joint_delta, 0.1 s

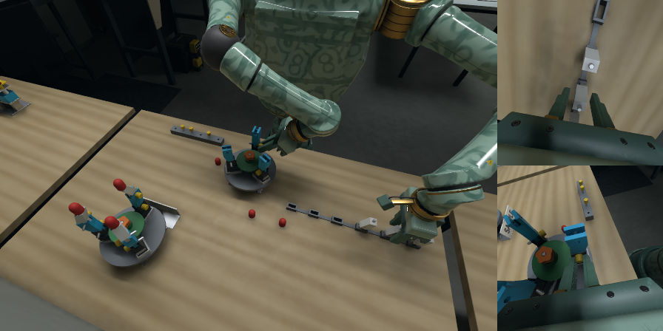R joints 94 -14 -117 81 -136 138 -48, 357 -24 96, 1 -70 -71, -100 -1 0, 12. L joints 81 59 -95 90 107 -86 -32, 480 372 45, 0 0 -100, -100 -1 0, 39. Torso joints 364. Base. Camera 825 109 615, -58 -23 -79, -35 94 -2

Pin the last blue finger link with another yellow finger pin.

R501500501502500501501515 L500501500501501500500468 B500500500
